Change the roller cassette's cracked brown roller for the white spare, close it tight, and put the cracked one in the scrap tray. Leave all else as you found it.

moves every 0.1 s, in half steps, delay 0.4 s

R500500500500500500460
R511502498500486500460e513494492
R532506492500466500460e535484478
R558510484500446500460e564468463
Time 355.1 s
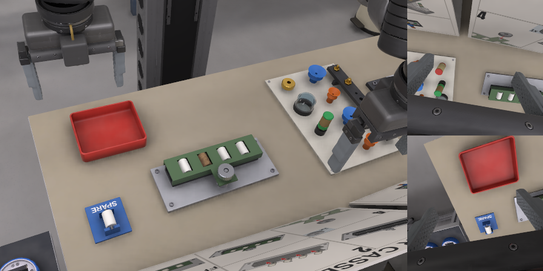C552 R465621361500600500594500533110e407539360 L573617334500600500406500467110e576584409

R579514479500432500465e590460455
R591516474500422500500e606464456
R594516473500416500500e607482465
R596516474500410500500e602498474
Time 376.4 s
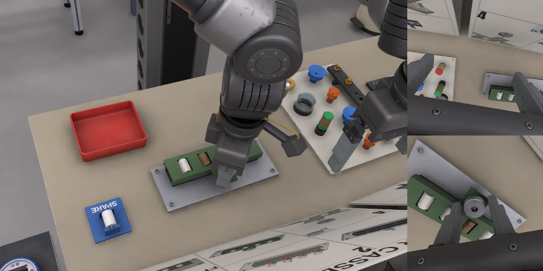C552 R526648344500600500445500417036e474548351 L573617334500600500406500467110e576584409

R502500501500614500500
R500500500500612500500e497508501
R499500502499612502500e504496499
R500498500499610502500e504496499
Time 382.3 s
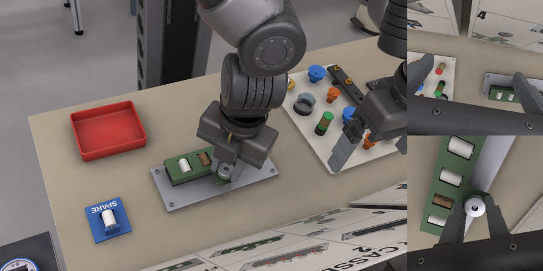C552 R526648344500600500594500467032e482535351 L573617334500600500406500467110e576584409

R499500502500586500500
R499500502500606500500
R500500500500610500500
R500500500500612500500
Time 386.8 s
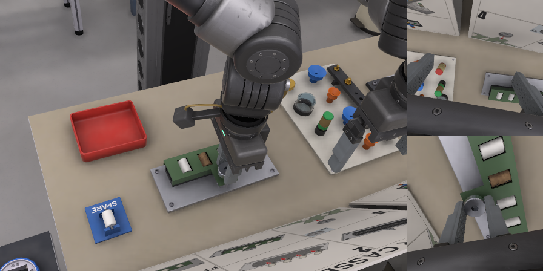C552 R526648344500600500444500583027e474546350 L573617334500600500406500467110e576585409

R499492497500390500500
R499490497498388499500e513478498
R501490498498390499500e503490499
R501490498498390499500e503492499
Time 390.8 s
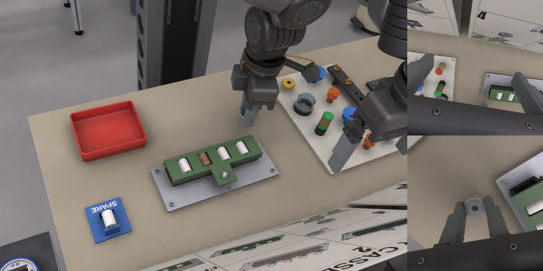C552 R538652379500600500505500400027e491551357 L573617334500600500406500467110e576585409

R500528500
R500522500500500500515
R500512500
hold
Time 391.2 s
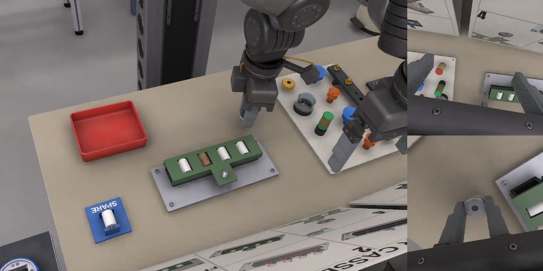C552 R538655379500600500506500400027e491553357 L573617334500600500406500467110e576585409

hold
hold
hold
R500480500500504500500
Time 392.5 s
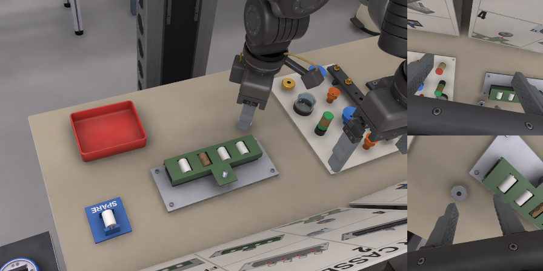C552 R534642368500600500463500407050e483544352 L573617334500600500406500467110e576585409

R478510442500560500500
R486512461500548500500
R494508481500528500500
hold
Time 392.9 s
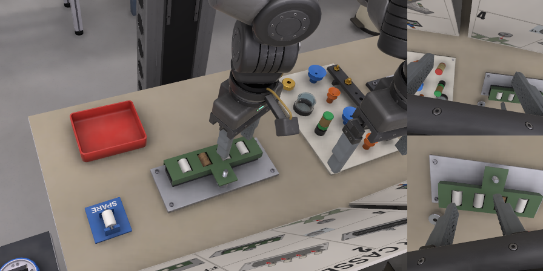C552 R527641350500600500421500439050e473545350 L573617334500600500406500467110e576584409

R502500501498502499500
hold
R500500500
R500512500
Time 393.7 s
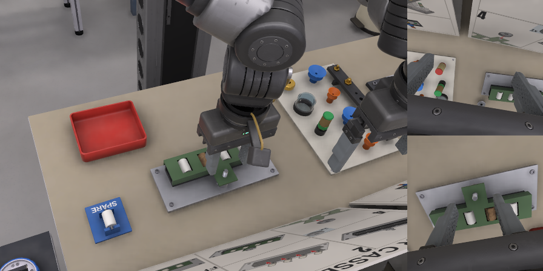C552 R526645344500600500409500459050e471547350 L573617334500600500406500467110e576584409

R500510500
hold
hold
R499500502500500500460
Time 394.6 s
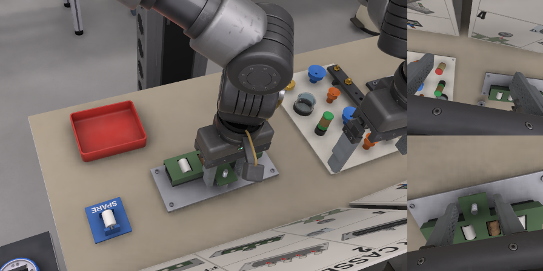C552 R525652344500600500409500459049e473553352 L573617334500600500406500467110e576584409

R499500502500500500490
hold
hold
R500500500
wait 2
R500486500
R500474500
R499464502
R499462510
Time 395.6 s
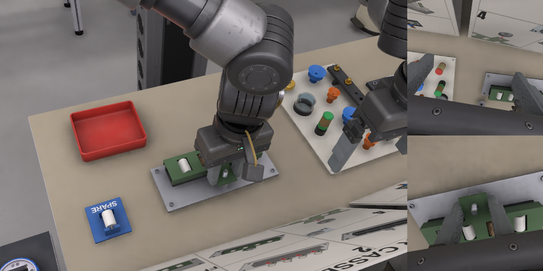C552 R525652344500600500409500459035e473553352 L573617334500600500406500467110e576584409

R498464537
R494472566
R492484590e496498499
R491498605e510496501
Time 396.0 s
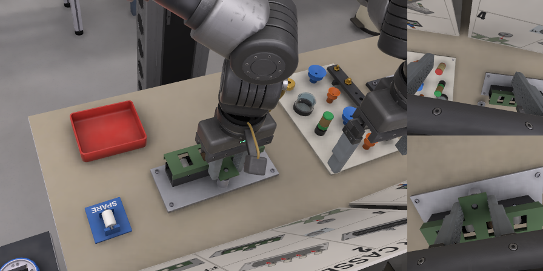C552 R525646345501600500409500459035e471549351 L573617334500600500406500467110e576584409

R493520601e523506506
R494538585e524524510
R494546555
R498540525
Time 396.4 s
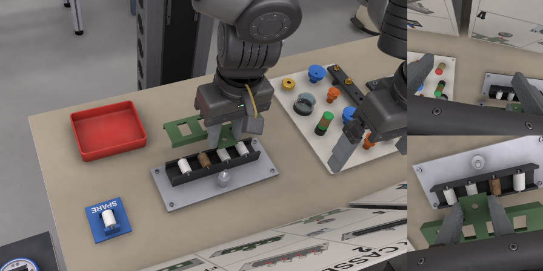C552 R524643365501600499409500459035e470548350 L573617334500600500406500467110e576584409

R498524506
R499508502
hold
hold
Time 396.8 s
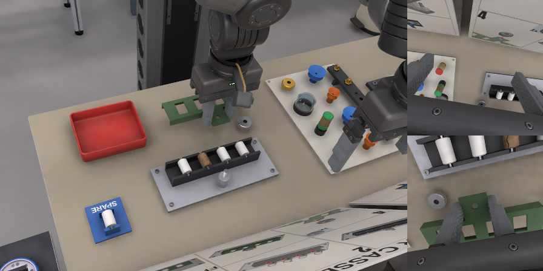C552 R523651375500600500409500459035e474553352 L573617334500600500406500467110e576584409

hold
R500514500
R500528500
R500530500
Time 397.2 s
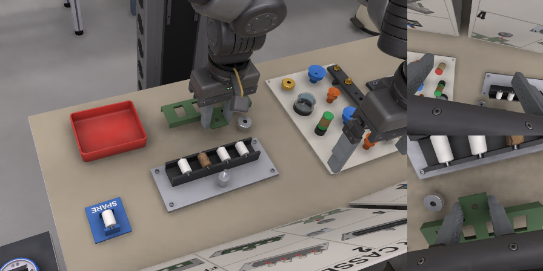C552 R523652375500600500409500459035e474554352 L573617334500600500406500467110e576584409

R500520500500500500515
R500510500
hold
hold
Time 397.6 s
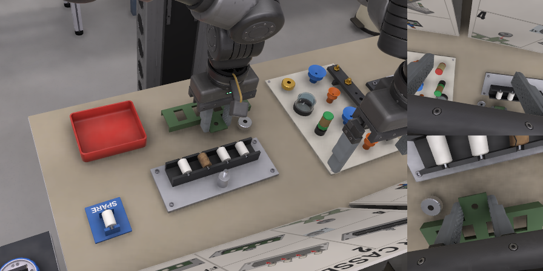C552 R523656375500600500409500459035e474557353 L573617334500600500406500467110e576584409

hold
hold
R500474500
R498446495500500500477
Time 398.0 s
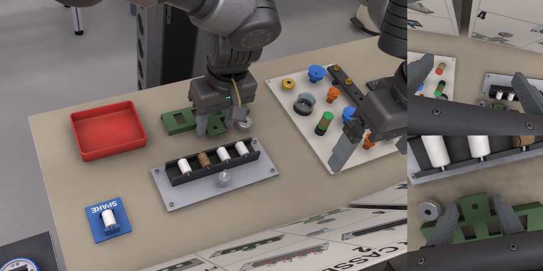C552 R523657375500600500409500459050e474558354 L573617334500600500406500467110e576584409

R493428472
R487434447
R479458419
R474484402
R478504416
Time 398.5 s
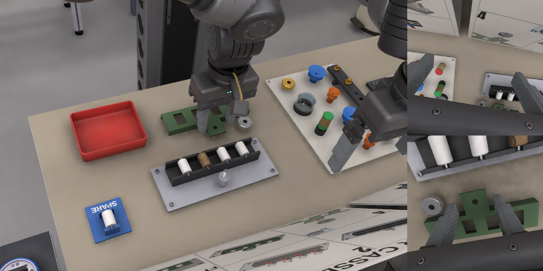C552 R522650374501600500409500459047e472552351 L573617334500600500406500467110e576584409

R486510442
R494508475
R498502493
R500500500
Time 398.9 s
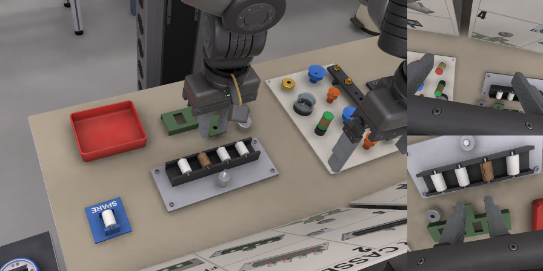C552 R518643357500600500409500459027e465546349 L573617334500600500406500467110e576584409

hold
hold
R500522500
R502542501499498502500
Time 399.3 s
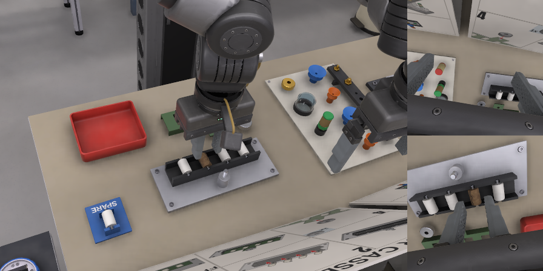C552 R517644352500600500409500459027e464546349 L573617334500600500406500467110e576584409

R501544503
R502532501500500500500
R499518502
R498506499
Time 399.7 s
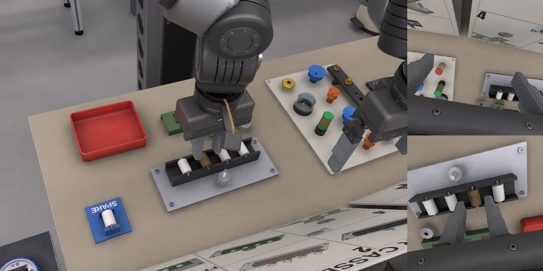C552 R517649351500600500409500459027e465549350 L573617334500600500406500467110e576584409

hold
R500500500500500500493
hold
hold
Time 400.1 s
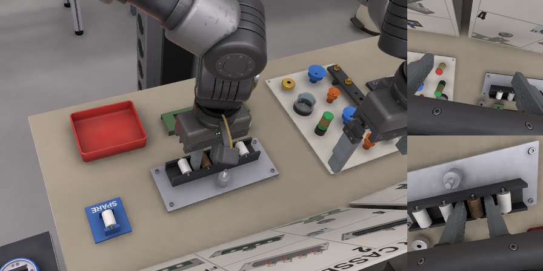C552 R517653352500600500409500459027e466552350 L573617334500600500406500467110e576584409

R500500500500500500493
hold
R499500502500500500494
hold
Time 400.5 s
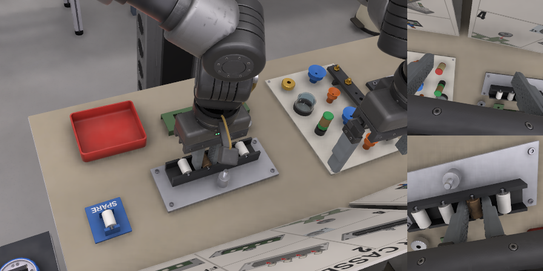C552 R517653352500600500409500459020e466552350 L573617334500600500406500467110e576584409

R500500500500500500494
hold
hold
hold
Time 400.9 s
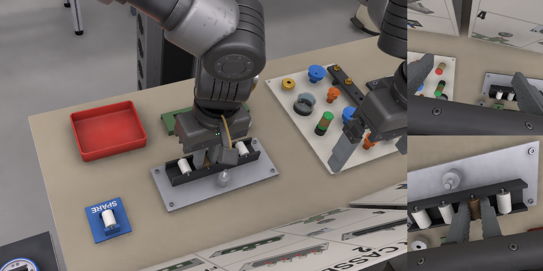C552 R517653352500600500409500459016e466552350 L573617334500600500406500467110e576584409

R500486500
R497470501e496472492
R490458505e484466490
R475454511e472468490
R449460520
R422474530
R405486535
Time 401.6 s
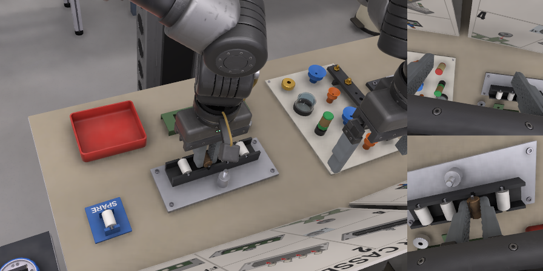C552 R516648352500600500409500459016e464548349 L573617334500600500406500467110e576584409

R403496536
R402500538
R405502537
R407506536
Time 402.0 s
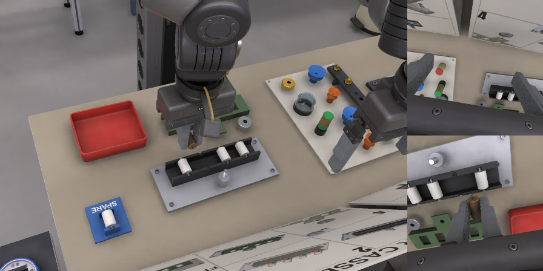C552 R505642356500600500409500459016e450544348 L574617334500600500406500467110e576585409

R415514532e423500522
R439520523e447508520
R465524515e468514514
R485516506
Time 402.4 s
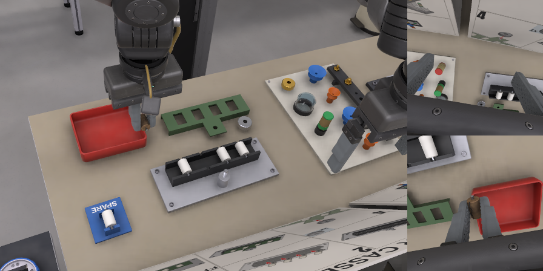C552 R484642364500600500409500459016e430544351 L573617334500600500406500467110e576585409

R497506501
hold
hold
hold
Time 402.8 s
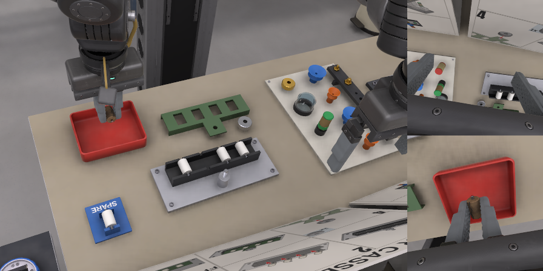C552 R473646368500600500409500459016e422546354 L573617334500600500406500467110e576584409

R500516500
R500534500
R500544500
R501542498
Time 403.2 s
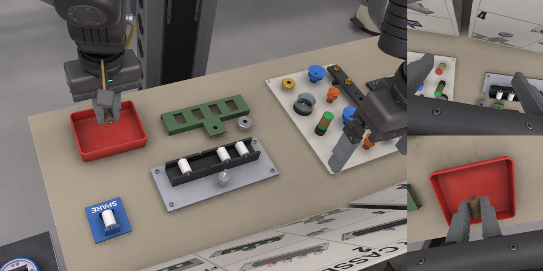C552 R473647368500600500409500459016e422546354 L573617334500600500406500467110e576584409

R500534500
R499522502498500499515
R500510500498500499513
R500504500
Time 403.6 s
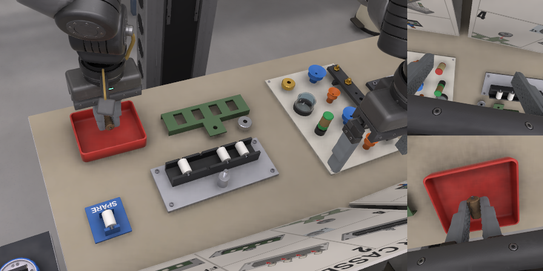C552 R473654368499600500409500459016e423552355 L573617334500600500406500467110e576584409

hold
hold
hold
hold
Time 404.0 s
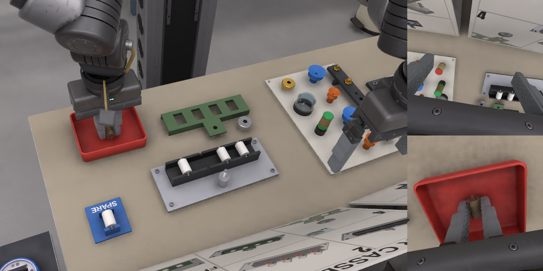C552 R473658368500600500409500459029e423554356 L573617334500600500406500467110e576584409

hold
R500474500
R501448496
R504436476
R507440449e500446487
R511458419
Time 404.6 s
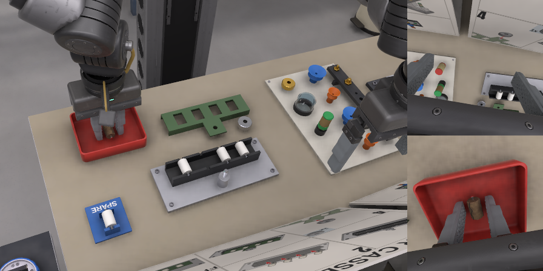C552 R473657368500600500409500459029e423553356 L573617334500600500406500467110e576584409

R514478397
R516492385
R515498383
R514504386500502500500
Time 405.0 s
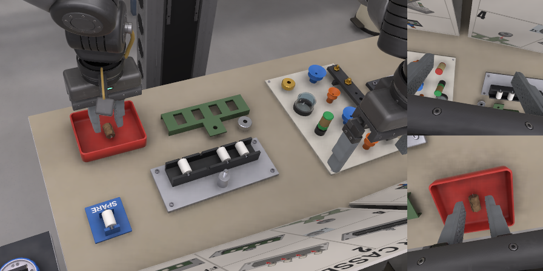C552 R474645361500600499409500459029e423543354 L573617334500600500406500467110e576584409

R513508395
R510514421
R507520449
R503516478
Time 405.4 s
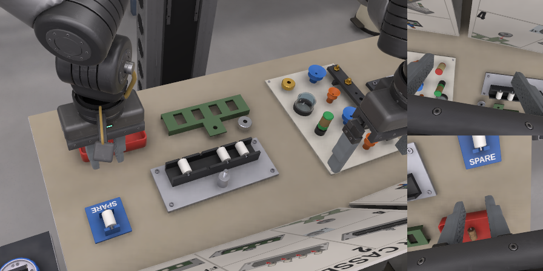C552 R477644334500600501409500459029e429541351 L573617334500600500406500467110e576584409

hold
hold
hold
hold
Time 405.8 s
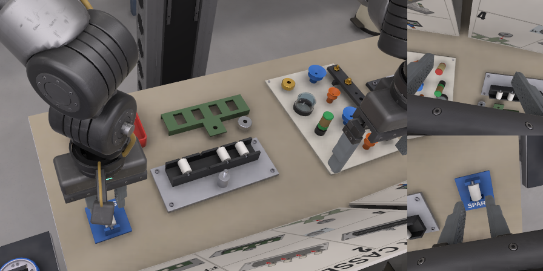C552 R479647322500600501408500460029e437544350 L573617334500600500406500467110e576584409

R499522502e506506500
R499540502500498500500
R501544503
R502532501
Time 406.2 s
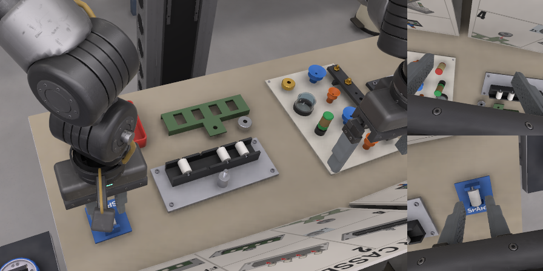C552 R479647322500600500408500460029e437544350 L573617334500600500406500467110e576584409

R499518502
hold
hold
R502500501500500500471
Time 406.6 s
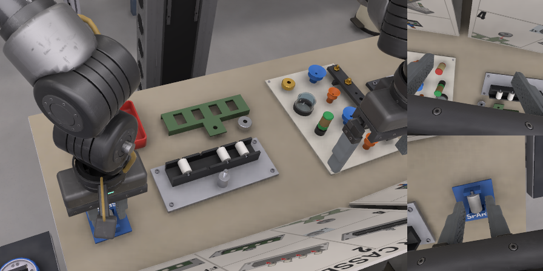C552 R479655323500600500409500459029e440548350 L573617334500600500406500467110e576584409

hold
hold
hold
hold
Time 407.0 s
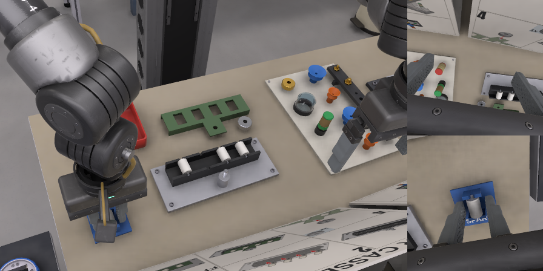C552 R479656323500600500409500459029e440548350 L573617334500600500406500467110e576584409

hold
R500484500
R501466503
R511446510
R526438522
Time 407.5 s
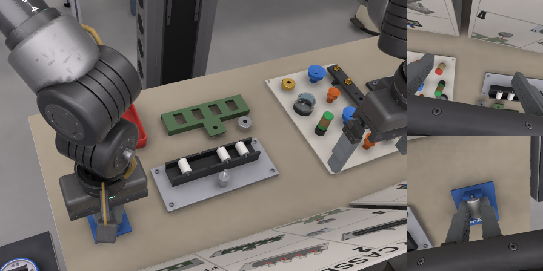C552 R479656323500600500409500459016e440548350 L573617334500600500406500467110e576584409

R553450542
R579468559
R593486568
R597494569
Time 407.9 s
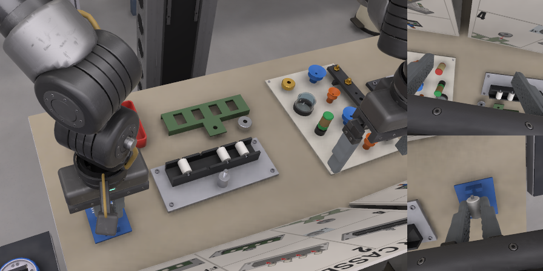C552 R481648324500600500409500459016e438542349 L573617334500600500406500467110e576584409

R595502573
R590506569e578512499
R578516561
R562524547
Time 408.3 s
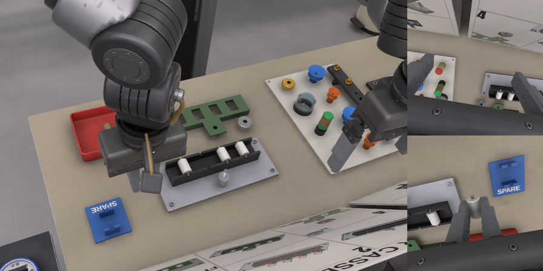C552 R499642338500600500409500459016e448542348 L573617334500600500406500467110e576584409

R535530527
R512530508
R500522500
hold
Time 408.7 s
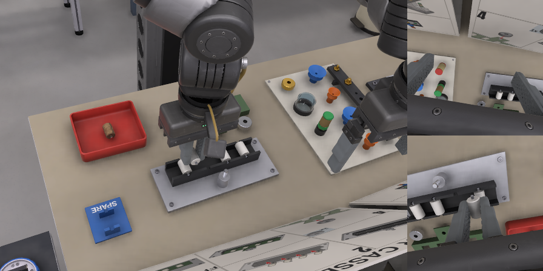C552 R514644349499600500409500459016e463546349 L573617334500600500406500467110e576585409

hold
hold
hold
hold
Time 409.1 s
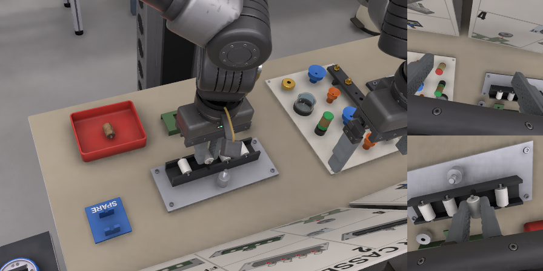C552 R517649351500600500409500459016e465550350 L573617334500600500406500467110e576585409

R497502501
R499504502
R499510502
R500516500
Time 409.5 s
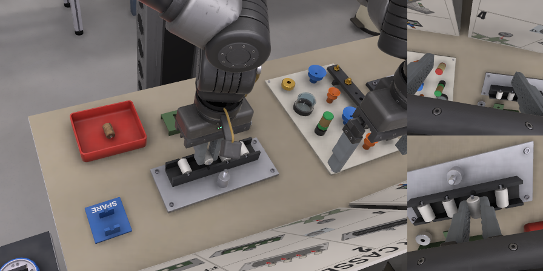C552 R517649351500600500409500459016e465550350 L573617334500600500406500467110e576585409

R500518500
R500516500
hold
hold
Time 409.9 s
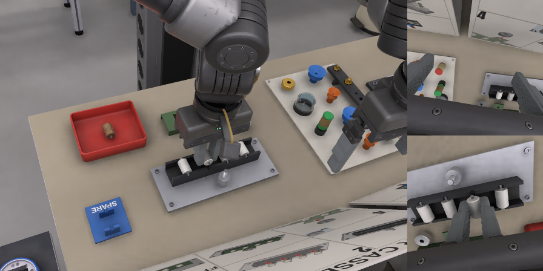C552 R517651352500600500409500459016e465551350 L573617334500600500406500467110e576585409

hold
R499502502500500500515
R499502502500500500511
hold
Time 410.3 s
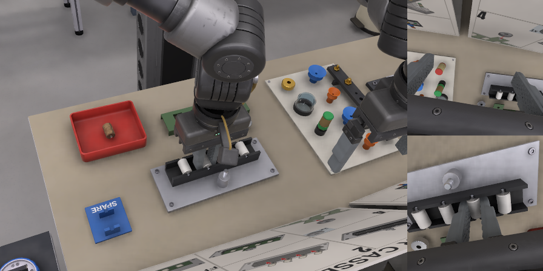C552 R517653351500600500409500459016e465552350 L573617334500600500406500467110e576585409

hold
hold
hold
R500488500
R500472500
